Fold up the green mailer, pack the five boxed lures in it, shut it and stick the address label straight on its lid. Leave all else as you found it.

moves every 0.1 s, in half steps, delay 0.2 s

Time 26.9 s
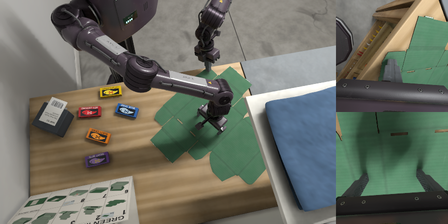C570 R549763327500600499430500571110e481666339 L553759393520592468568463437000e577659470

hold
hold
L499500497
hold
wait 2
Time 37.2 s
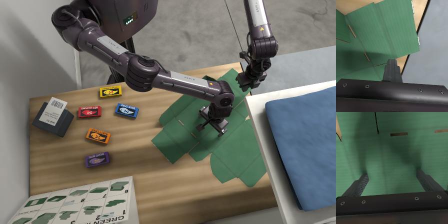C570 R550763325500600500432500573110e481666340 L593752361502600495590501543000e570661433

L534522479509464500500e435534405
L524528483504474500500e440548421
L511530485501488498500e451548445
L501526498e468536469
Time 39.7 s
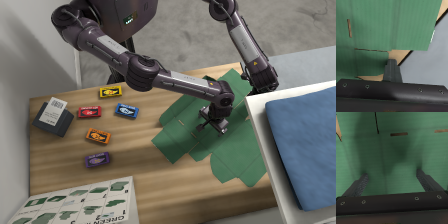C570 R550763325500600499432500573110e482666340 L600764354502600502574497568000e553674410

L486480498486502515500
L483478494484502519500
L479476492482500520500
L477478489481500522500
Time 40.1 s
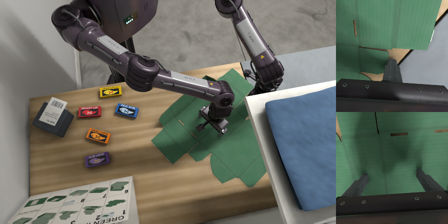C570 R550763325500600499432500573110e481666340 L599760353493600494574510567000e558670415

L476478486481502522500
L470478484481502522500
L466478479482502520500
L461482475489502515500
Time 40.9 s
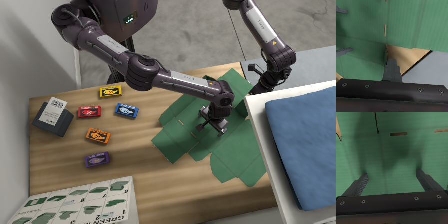C570 R550763325500600500432500573110e481666340 L590751345471592474568539562000e564669421

L456508468503500499500
L457520469e474508470
L463528471501500498500e475512473
L467528476e471520468
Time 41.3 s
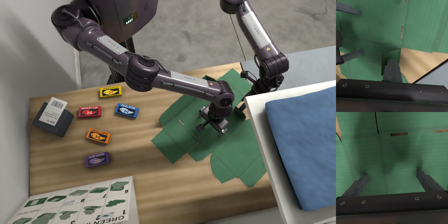C570 R550763325500600500432500573110e481666340 L583752339472593475568538562000e561669418

L467526476502500496500
L476524484504500495500
L487522494505500494500
L496516500
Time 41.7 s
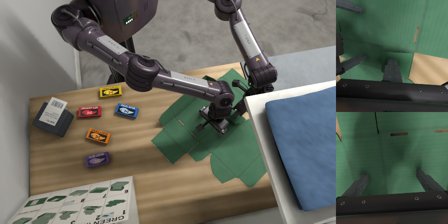C570 R550763325500600500432500573110e481666340 L576759332474594477569535563000e554673411

L498512504
L499510506
hold
L497502505
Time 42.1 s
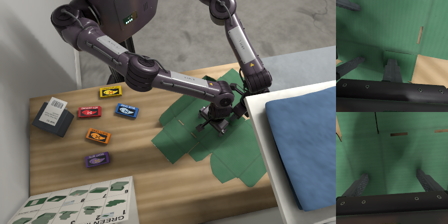C570 R550763325500600500432500573110e482666340 L575761332476594478570533563000e552674409

L499496506
L501484512501498494500
L499470520501496489500
L496460531497496488500
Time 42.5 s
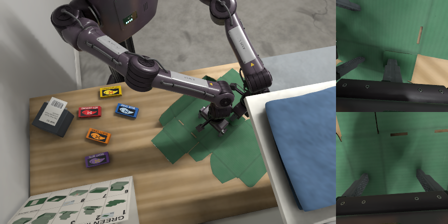C570 R550763325500600500432500573110e481666340 L576760332478595478570531564000e554673411

L494456541496496485500
L485460550497498483500
L471468557499498484500
L473480543501500489500
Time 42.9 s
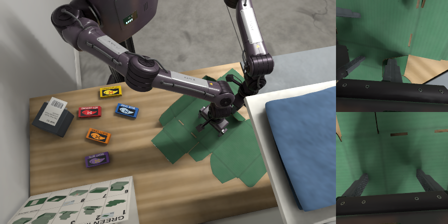C570 R550763325500600500432500573110e481666340 L575751341490596475572524565000e568668429

L487494518
L495500502502500501500
L496502498
hold
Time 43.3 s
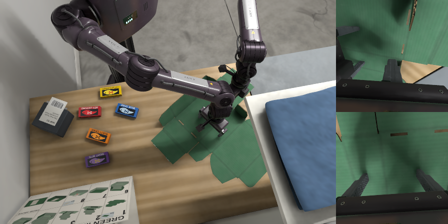C570 R550763325500600500432500573110e482666340 L572748347495597476572521566000e572667436

hold
L500500500
L502500496
hold
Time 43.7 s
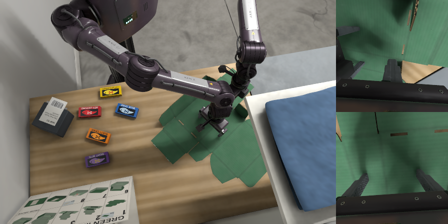C570 R550763325500600500432500573110e482666340 L572748346494597476572521566000e571667436

hold
hold
R493500501499500497460 L490500502503500499540
R487484500498500495460 L481500502505500498540
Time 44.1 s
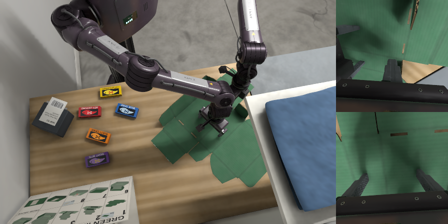C570 R550763325500600500432500573110e482666340 L572749346494597476572521566000e571667435

R474452494498502490460 L474498503508502497540
R460422490497504488500 L471498504506502496540
R437416492495504487500 L472498502506500496540
R420426500493502486460 L474502503509500495540
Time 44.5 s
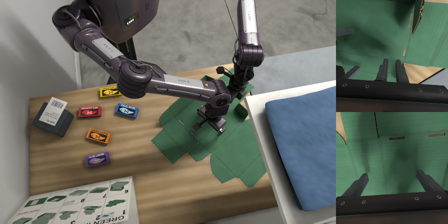C570 R546754324506600498433506574096e471658329 L568749346496598480573516566031e570667433

R408440507493500486460e388456447 L472506498509500495530e480492459
R399454512494500488460 L471510495510500494500e478486458
R394472523495500491460 L472512493510500494500e472488456
R392490535498500495460 L475514492510500494500e471500455
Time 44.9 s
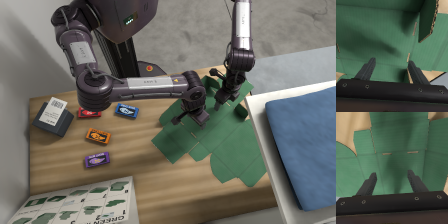C570 R529741324516598493435516574070e452649319 L563750346499599486573510567075e568666429

R394506547498502499460 L477520493510500494500e472506456
R399518554499502502460 L480526495507500494500e476506462
R403526556501500503467 L487536498504500497500e480510473
R412528554 L495542502e487514481
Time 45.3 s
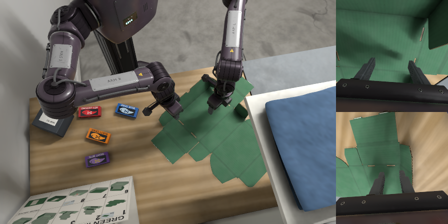C570 R503740333520597490436521574026e425648313 L557755344504600494574501567075e561665418

R438538537498502499500 L498536504
R470544517494502495500 L501526503
R500550496491500491500 L501520503
R522554482487500490500 L499516502
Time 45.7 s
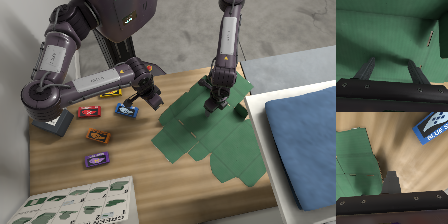C570 R490748341522597488438524574000e418652312 L556763344505600495574500567075e559668416

R532558475485500489500 L499518502
R529554476487500490500
R518532486493500492500
R507510494
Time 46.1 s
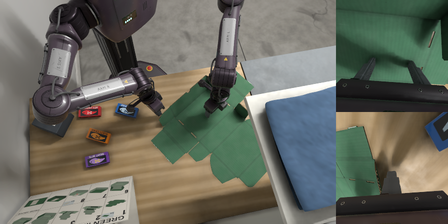C570 R495761336530593479440535572000e421660311 L556763344505600495574500567075e559668416

hold
hold
hold
hold
hold
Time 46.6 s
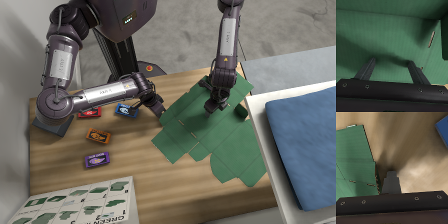C570 R495762335531592478440537571000e421661311 L556763344504600495574500567075e559668416

R504500502
hold
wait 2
R513482473
R524464449500498500500
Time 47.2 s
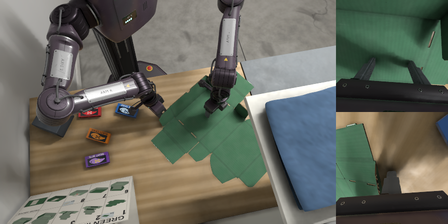C570 R496762336531592478440537571000e422661311 L556763344504600495574500567075e559668416

R534460452504498502500
R543464465507498503500e521474503
R558466485510500502500
R570470502510500502500
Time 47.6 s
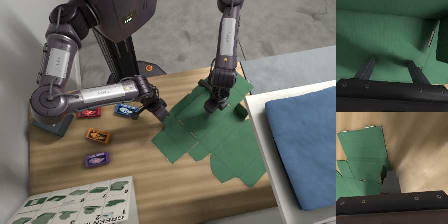C570 R501755327531593480439535571000e421657311 L556763344505600495574500567075e559668416

R567480521509498504500
R559490535511498505500
R547500547512498503500
R535508552510498502500
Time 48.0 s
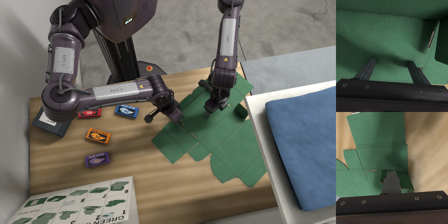C570 R514750327529595487438529573000e431655312 L556763344504600495574500567075e559668416

R522514552511500501500e532506507
R509520551512500499500
R501520540510498498500
R495516529507498499500
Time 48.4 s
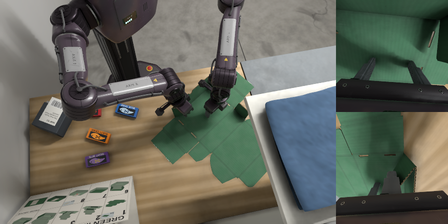C570 R522752339526596496437520575000e442657314 L556763344504600495574500567075e559668416

R495508515
R499502506502500501500
hold
hold
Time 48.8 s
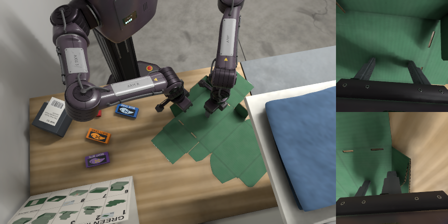C570 R521755345527596500436518575000e442658314 L556763344504600495574500567075e559668416

hold
R501498498
R505490489
R509476477
R506452463501502503500
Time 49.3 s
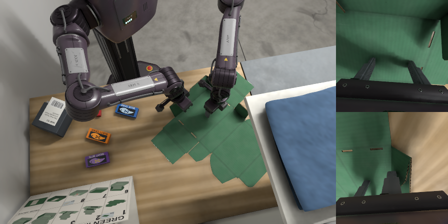C570 R522755344527596501436517575000e442658314 L556763344504600495574500567075e559668416

R501434447502506505500
R491438436505522509500
R477458432506540510500
R473482427506556510500e481492498
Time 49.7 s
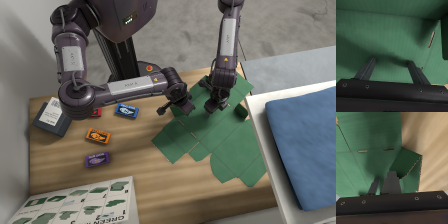C570 R522743335524597501439515578000e438652314 L556763344504600495574500567075e559668416

R474502425507566508500e492502498
R485518424507570508500e507514499
R500528425507572508500e526522501
R511534426507570508500e536526504
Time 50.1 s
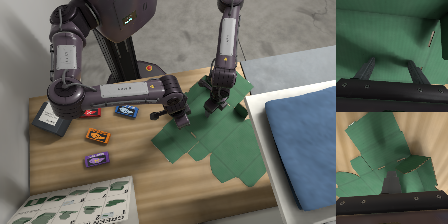C570 R517740318517598497479506597000e435653313 L556763344504600495574500567075e559668416

R516536425507570508500e551528509
R518538425507570508500e564532515
R524536427506568510500e576534523
R524534436506560512500e590530534
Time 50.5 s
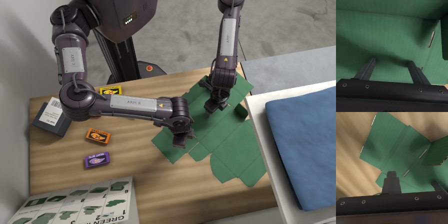C570 R519748301509600497533500594000e445659315 L556763344504600495574500567075e559668416

R523532447504550511500e598524546
R521530461501536507500e585526549
R515534478498520504500
R508530493497508501500
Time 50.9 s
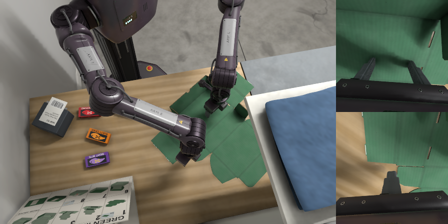C570 R524756288500600499570501572000e464665323 L556763344504600495574500567075e559668416

hold
hold
hold
hold
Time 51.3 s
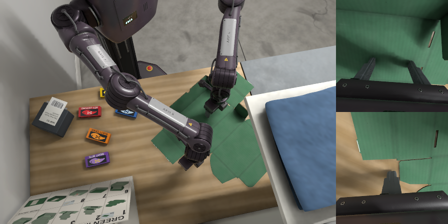C570 R526761286498600499574502567000e467668326 L556763344504600495574500567075e559668416

hold
R496502500
hold
R496502503
hold
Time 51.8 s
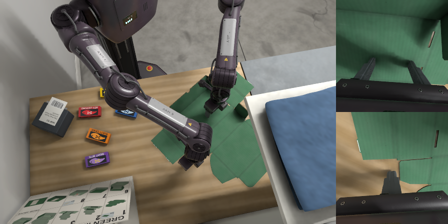C570 R525761286499600498574502568000e467668326 L556763344504600495574500567075e559668416

hold
R498508504
R499514506
R503514508
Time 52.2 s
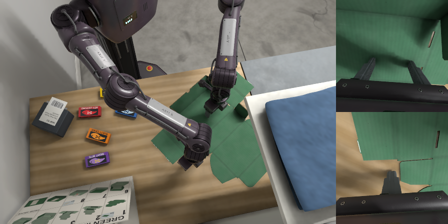C570 R525761286499600498574502568000e466668325 L556763344504600495574500567075e559668416

R506510507
R508506511
R509504513
R510504516502500501500
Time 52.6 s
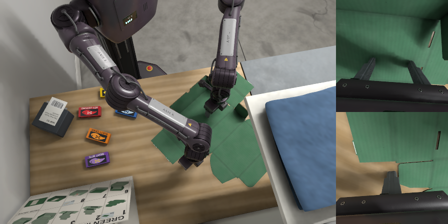C570 R526764287498600498574502567000e468670327 L556763344504600495574500567075e559668416

R511502514
R507496512504500497500
R507490512505500494500
R506484512509500491500
